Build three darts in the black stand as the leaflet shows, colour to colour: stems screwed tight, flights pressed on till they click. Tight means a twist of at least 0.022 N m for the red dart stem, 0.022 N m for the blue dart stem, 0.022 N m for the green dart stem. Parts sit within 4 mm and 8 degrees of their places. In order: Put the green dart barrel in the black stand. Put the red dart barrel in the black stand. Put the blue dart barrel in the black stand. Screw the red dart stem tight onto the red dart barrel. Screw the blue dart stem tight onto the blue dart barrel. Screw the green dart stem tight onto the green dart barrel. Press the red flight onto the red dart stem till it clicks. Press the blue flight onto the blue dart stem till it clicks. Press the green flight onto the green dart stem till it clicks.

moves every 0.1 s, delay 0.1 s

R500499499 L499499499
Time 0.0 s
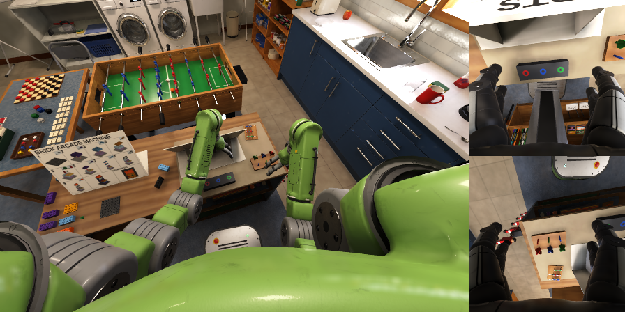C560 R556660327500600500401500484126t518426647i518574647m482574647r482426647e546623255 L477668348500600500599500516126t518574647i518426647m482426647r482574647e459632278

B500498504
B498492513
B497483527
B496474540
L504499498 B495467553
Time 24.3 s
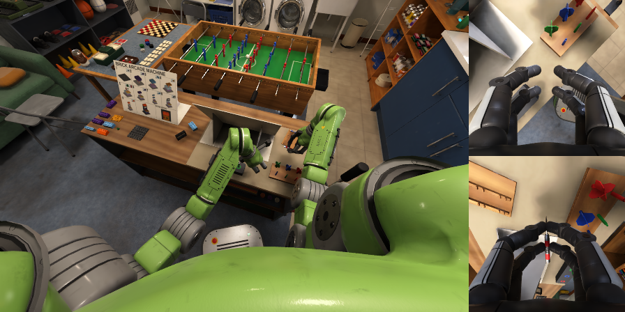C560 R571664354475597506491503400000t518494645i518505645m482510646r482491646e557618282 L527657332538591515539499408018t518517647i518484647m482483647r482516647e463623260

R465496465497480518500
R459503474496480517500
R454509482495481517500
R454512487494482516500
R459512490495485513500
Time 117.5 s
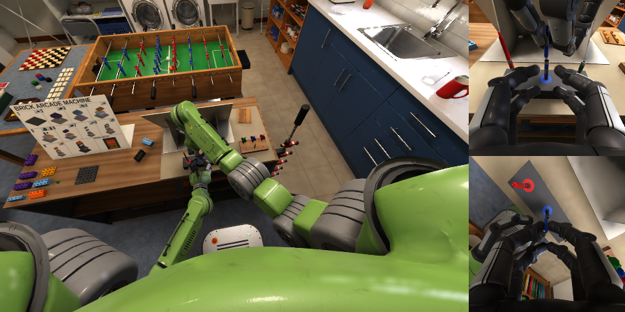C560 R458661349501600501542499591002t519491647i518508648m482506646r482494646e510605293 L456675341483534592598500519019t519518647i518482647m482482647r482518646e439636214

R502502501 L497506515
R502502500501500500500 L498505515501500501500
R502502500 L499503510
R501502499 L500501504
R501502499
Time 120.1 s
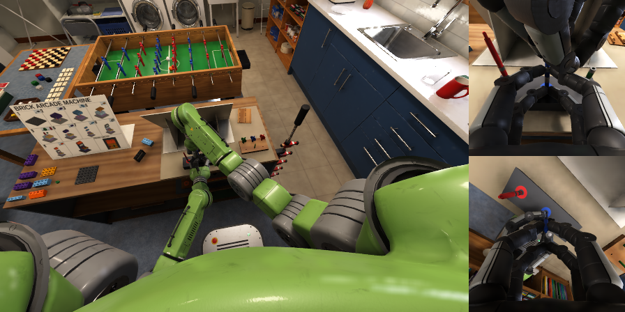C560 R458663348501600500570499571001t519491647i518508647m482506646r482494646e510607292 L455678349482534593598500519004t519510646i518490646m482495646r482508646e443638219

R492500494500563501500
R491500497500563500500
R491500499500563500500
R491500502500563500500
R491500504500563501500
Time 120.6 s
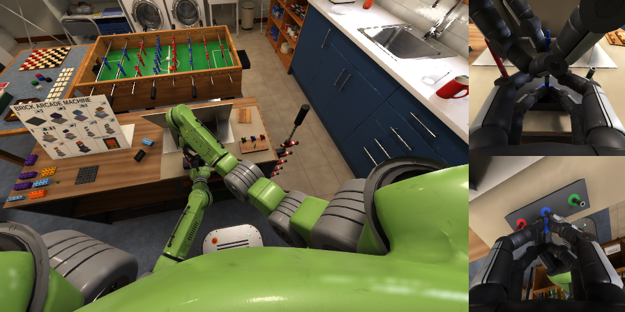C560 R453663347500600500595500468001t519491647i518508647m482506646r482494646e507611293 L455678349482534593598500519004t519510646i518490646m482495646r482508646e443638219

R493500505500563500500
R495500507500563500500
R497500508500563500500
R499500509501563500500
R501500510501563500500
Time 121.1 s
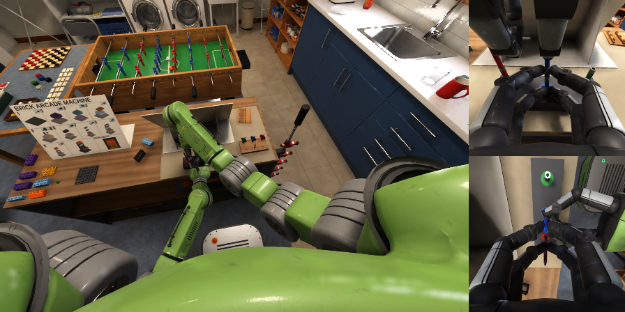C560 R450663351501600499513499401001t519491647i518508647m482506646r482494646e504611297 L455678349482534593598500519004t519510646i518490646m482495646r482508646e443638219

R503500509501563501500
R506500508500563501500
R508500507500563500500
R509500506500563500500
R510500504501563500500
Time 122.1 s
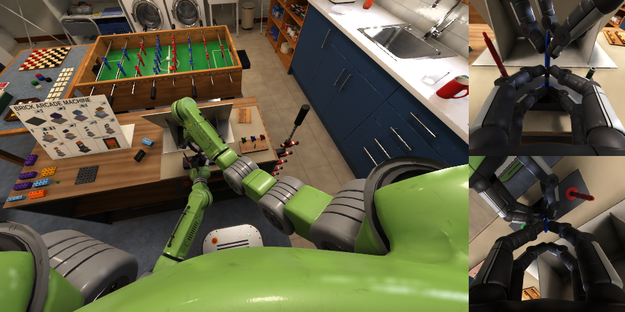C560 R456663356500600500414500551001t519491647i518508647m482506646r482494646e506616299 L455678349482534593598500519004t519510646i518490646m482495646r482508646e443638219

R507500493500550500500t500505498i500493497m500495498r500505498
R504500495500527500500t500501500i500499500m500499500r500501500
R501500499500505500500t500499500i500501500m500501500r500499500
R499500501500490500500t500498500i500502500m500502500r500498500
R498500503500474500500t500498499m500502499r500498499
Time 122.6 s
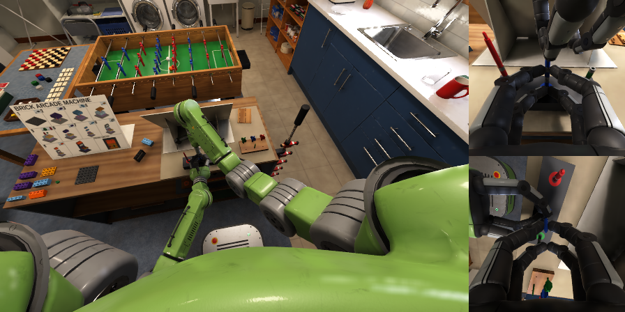C560 R458663354500600500453500588004t519489647i518509647m482507646r482493646e508619298 L455678349482534593598500519004t519510646i518490646m482495646r482508646e443638219

R496500504500456500500t500497500i500503500m500503500r500497500
R493499504500443500500t500495499i500506499m500506500r500494500
R492498503500439500500t500497500m500506501
R491498501500438500500t500499500i500503500r500496501
R492499500500438500500i500501500
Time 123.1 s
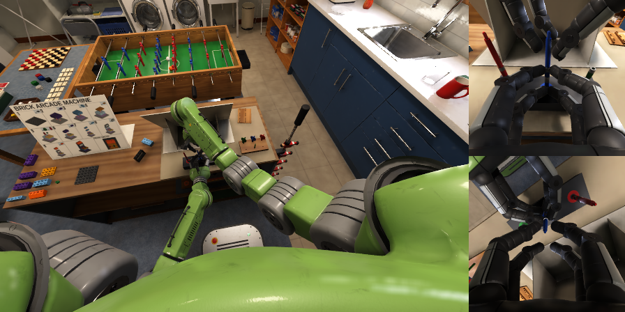C560 R455663356500600500402501522014t519484647i518515646m482513646r482487646e506616299 L455678348482534593598500519004t519510646i518490646m482495646r482508646e443638219

R492499498500439501500r500498500
R493500495500439501500m500501500r500499500
R494500493500438500500
R495499492500438500500
R496498491500439500500
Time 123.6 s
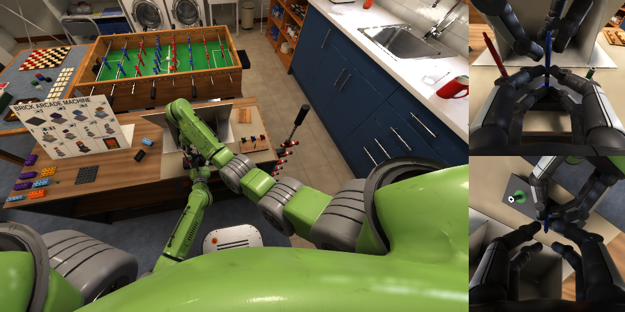C560 R451664354500600500436500423014t519485647i518515647m482515647r482485647e504613299 L455678348482534593598500519004t519510646i518490646m482495646r482508646e443638219

R498499491500439500500
R500500490500439500500
R502499490500439501500
R504499490500438501500
R506499491500438500500e506496493 Le500501501
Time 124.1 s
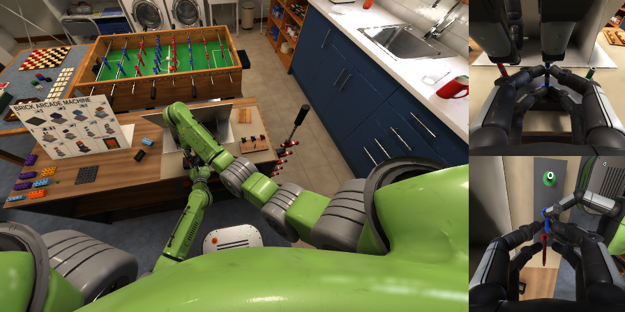C560 R450663350500600500538500408014t519485647i518515647m482515647r482485647e504612296 L455678348482534593598500519004t519510646i518490646m482495646r482508646e443638219

R508500493500438500500e506494494 Le500502500
R509499495500439500500
R510500496500439500500
R510499498500438500500
R510499500500438500500
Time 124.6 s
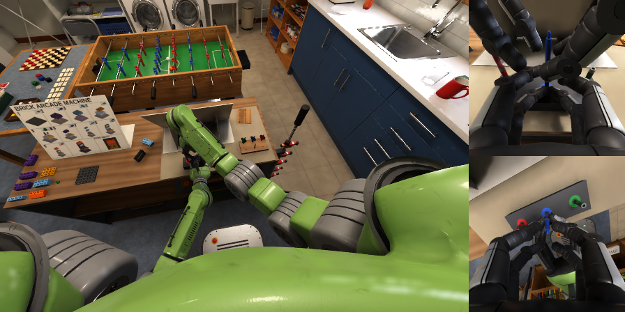C560 R454664347500600500600500492014t519485647i518515647m482515647r482485647e508611293 L455678349482534593598500519004t519510646i518490646m482495646r482508646e443639219

R510499502500438500500
R509500504500439500500
R508500506500440500500
R506499505500453500500
R503499502500474500500
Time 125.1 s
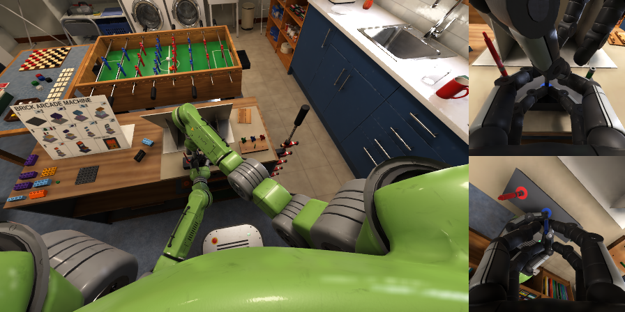C560 R458664349500600500555500584014t519485647i518515647m482515647r482485647e510607293 L455678349482534593598500519004t519510646i518490646m482495646r482508646e443639219

hold
hold
R501499499500500500500
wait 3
R502499498t500503500i500497500m500497500r500503500
Rt500506500i500495500m500495500r500505500
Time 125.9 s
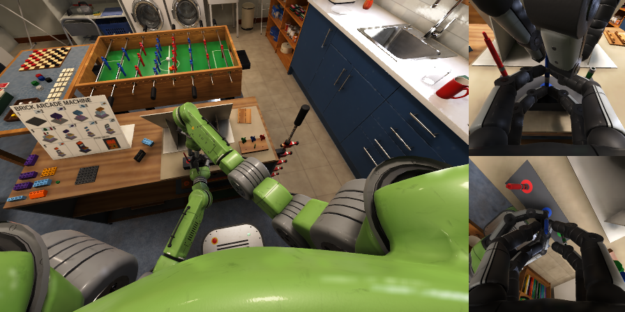C560 R458664350500600500542500591014t519485647i518515647m482515647r482485647e511606293 L455678349482534593598500519004t519510646i518490646m482495646r482508646e443639219

Rm500495500r500505500
Rt500506500i500495500m500495500r500505500
Rt500506500i500495500m500495500r500505500
Rt500501500i500499500m500495500r500505500
R501499499500504500500t500503498i500496498m500498499r500502499
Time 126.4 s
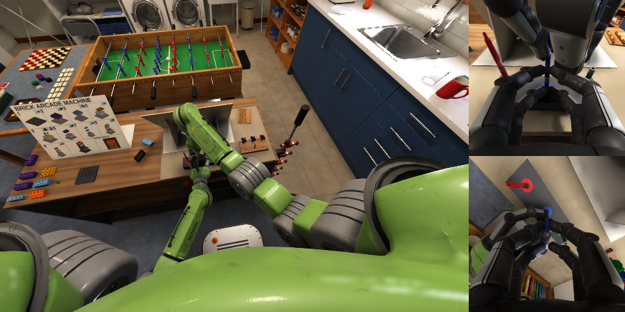C560 R458664349500600500543500590003t519491648i518511647m482509647r482491647e511606293 L455678349482534593598500519004t519510646i518490646m482495646r482508646e443639219

R499500496500525500500t500506497i500491496m500494497r500506497
R496500494500548500500t500510495i500486494m500489494r500510494
R493499493500560500500r500510495
R492499494500563500500
R492499497501563500500
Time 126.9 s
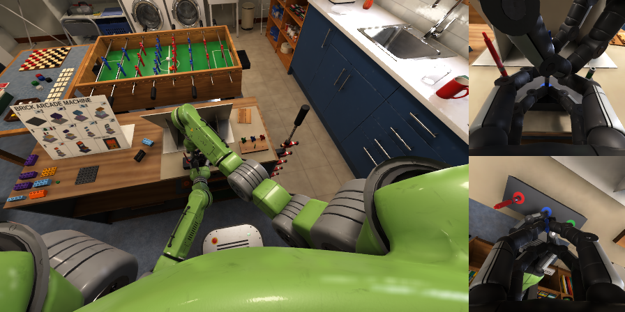C560 R457664348500600500584500554001t519492647i518509647m482506646r482494645e510609292 L455678349482534593598500519004t519510646i518490646m482495646r482508646e443639219

R492499499501563500500
R492499501500563500500
R492499502500563500500
R493499504500563500500
R494499506500563500500
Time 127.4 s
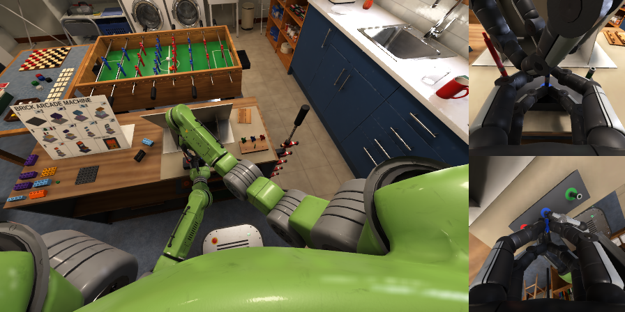C560 R452664348500600500586500448001t519492647i518509647m482506646r482494645e506611294 L455678349482534593598500519004t519511646i518491646m482495646r482508646e443639219

R496499508500563501500
R498499508501563500500
R501499508501563500500
R503499508500563500500
R505499508500564501500
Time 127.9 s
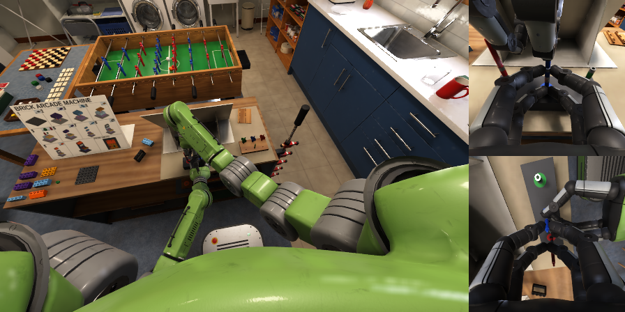C560 R450664352500600500491500400001t519492647i518509647m482506646r482494645e504612297 L455678348482534593598500519004t519511646i518491646m482495646r482508646e443639219

R506499508500564500500
R508499506500563500500
R509499504500563500500
R510500501500563500500
R510499500500563500500
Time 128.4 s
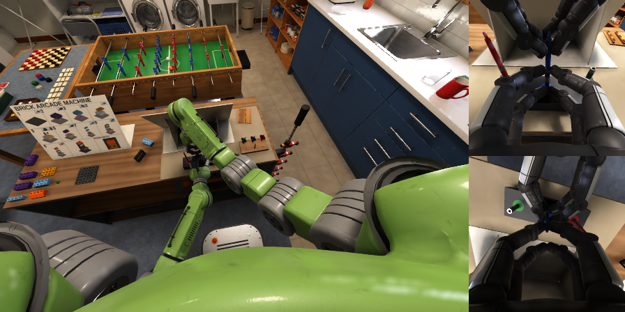C560 R453664355500600500406500465001t519492647i518509647m482506646r482494645e505614299 L455678348482534593598500519004t519511646i518491646m482495646r482508646e443639219

R511499498500563500500
R510499496500563500500 Lt500497499i500508497
R509500494500563500500
R507500493500559500500t500507497i500490496m500493497r500507497
R505500494500539500500t500502499i500497499m500498499r500502499
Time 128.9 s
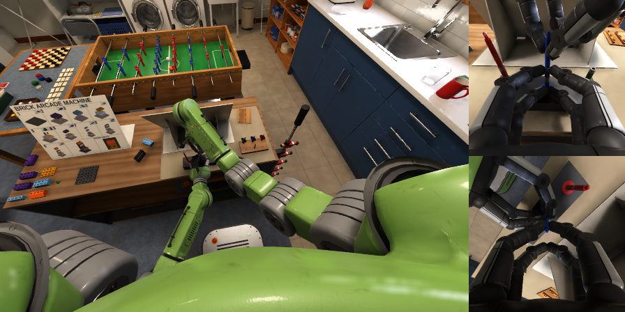C560 R458664354500600500428500569001t519492647i518509647m482506646r482494645e508618298 L455678348482534593598500519004t519510646i518490646m482495646r482508646e443639219

R502499497t500499500i500501500m500501500r500499500
R500499500500496500500t500499500i500501500m500501500r500499500
R499499501500483500500t500498500i500502500m500502500r500498500
R497499503500465500500t500498500i500503500m500502500r500498500
R495499505500449500500t500495500i500505500m500506500r500495500
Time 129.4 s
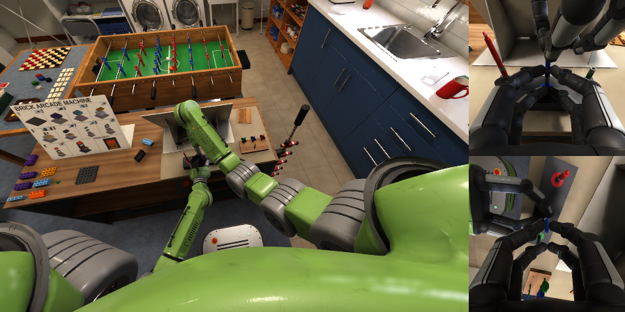C560 R458664354500600500447500585005t519490647i518511647m482508646r482492646e508619297 L455678349482534593598500519004t519511646i518491646m482495646r482508646e443639219

R493499505500440500500i500503500r500494501
R493499503500438500500m500505501
R492499500500438500500
R491499498501439500500r500498500
R492499496501439501500m500501500
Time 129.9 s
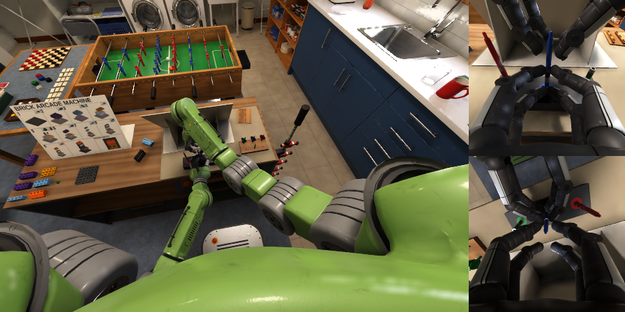C560 R455664356500600500400500500014t519485647i518515647m482514647r482486647e506615299 L455678348482534593598500519004t519511646i518491646m482495646r482508646e443639219

R493499495500438501500
R494499493500438500500
R496499492500439500500
R498499491500439500500
R499499490500439500500
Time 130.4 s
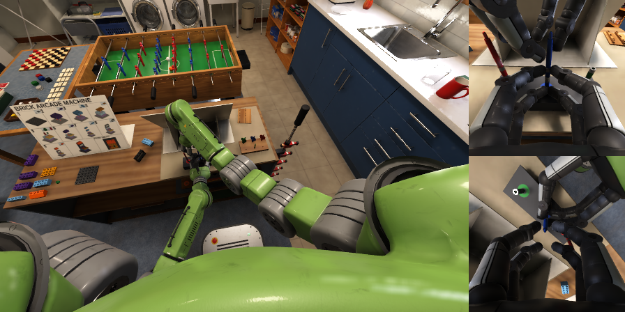C560 R451664353500600500454500411014t519485647i518515647m482515647r482485646e504613298 L455678348482534593598500519004t519511646i518491646m482495646r482508646e443639219

R501499490500438500500
R503499490500438500500
R505499491500438500500
R507500492500439500500
R509500494500438500500
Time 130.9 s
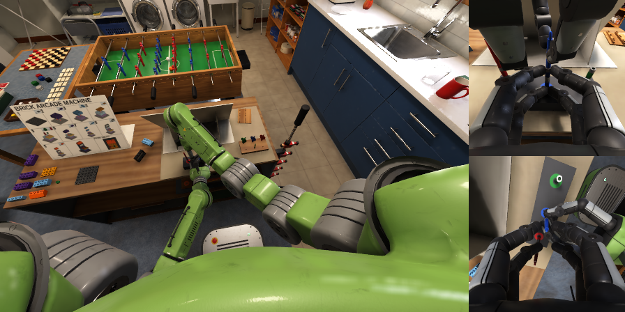C560 R451664349500600500558500418014t519485647i518515647m482515647r482485646e505612295 L455678348482534593598500519004t519511646i518491646m482495646r482508646e443639219

R510499495500438500500
R510499497500439500500
R510499499500439500500
R509499501500438500500
R509499503500438500500 Li500506497
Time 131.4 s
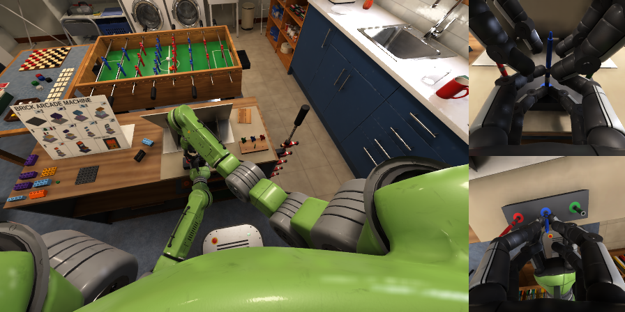C560 R455664347500600500599500513014t519485647i518515647m482515647r482485646e509611292 L455678349482534593598500519004t519511646i518491646m482495646r482508646e443639219

R509500505500439500500
R507499506500444500500
R504499503500463500500
R502499501500484500500
hold
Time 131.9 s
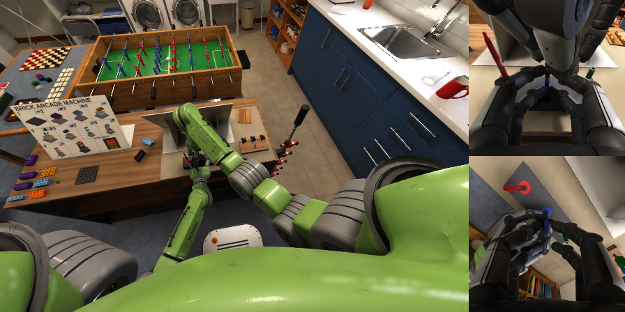C560 R458664349500600500546500589014t519485647i518515647m482515647r482485646e511607293 L455678349482534593598500519004t519511646i518491646m482495646r482508646e443639219

hold
hold
R502499499
R502498500t500504499i500496499m500497500r500502500
Rt500506499i500494499m500495500r500505500
